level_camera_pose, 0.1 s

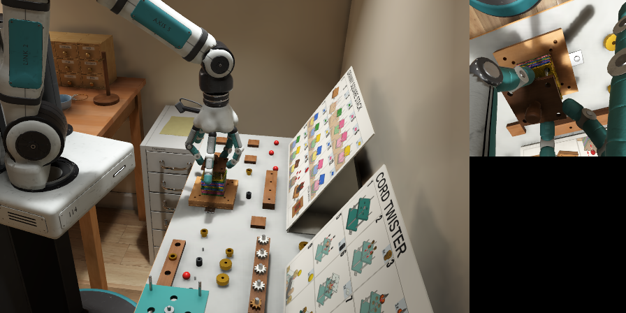R -32 560 975, 0 100 0, 98 0 18, 49, tips 0 -36 146, 100 -33 140, 14 20 145, -22 30 147, -100 -33 140. Base. Camera 658, 1 49 87, 100 -3 0
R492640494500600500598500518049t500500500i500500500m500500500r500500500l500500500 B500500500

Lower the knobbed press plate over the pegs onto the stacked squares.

R492641493500600500598500518034t500506498i501500500m499500500r504492498
